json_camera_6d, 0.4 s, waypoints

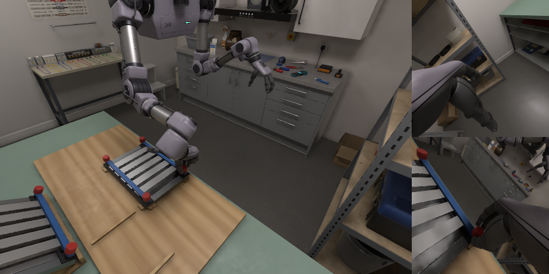R -87 119 781, -1 80 60, 30 -57 77, 26, tips 16 26 124, 22 67 125, 5 67 126, -11 40 66, -27 37 59. L 288 -268 1076, -2 80 60, -75 -41 53, 96, tips 15 12 123, 26 -105 124, 5 -106 125, -16 -106 122, -40 -102 103. Base. Camera 634, 2 -80 -60
{"right": {"position": [-0.087, 0.119, 0.781], "rotation": [-0.955, -0.187, 0.229, 0.295, -0.565, 0.770], "gripper": 0.026, "thumb": [0.016, 0.026, 0.124], "index": [0.022, 0.067, 0.125], "middle": [0.005, 0.067, 0.126], "ring": [-0.011, 0.040, 0.066], "little": [-0.027, 0.037, 0.059]}, "left": {"position": [0.288, -0.268, 1.076], "rotation": [-0.665, 0.435, -0.607, -0.747, -0.406, 0.526], "gripper": 0.096, "thumb": [0.015, 0.012, 0.123], "index": [0.026, -0.105, 0.124], "middle": [0.005, -0.106, 0.125], "ring": [-0.016, -0.106, 0.122], "little": [-0.040, -0.102, 0.103]}, "base": [0.000, 0.000, 0.000]}

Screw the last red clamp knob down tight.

{"right": {"position": [-0.088, 0.118, 0.782], "rotation": [-0.438, -0.540, 0.719, 0.899, -0.247, 0.362], "gripper": 0.007, "thumb": [0.015, 0.028, 0.124], "index": [0.022, 0.064, 0.125], "middle": [0.005, 0.062, 0.125], "ring": [-0.011, 0.040, 0.066], "little": [-0.027, 0.037, 0.059]}, "left": {"position": [0.287, -0.268, 1.077], "rotation": [-0.664, 0.436, -0.607, -0.747, -0.406, 0.526], "gripper": 0.096, "thumb": [0.015, 0.012, 0.123], "index": [0.026, -0.105, 0.124], "middle": [0.005, -0.106, 0.125], "ring": [-0.016, -0.106, 0.122], "little": [-0.040, -0.102, 0.103]}, "base": [0.000, 0.000, 0.000]}
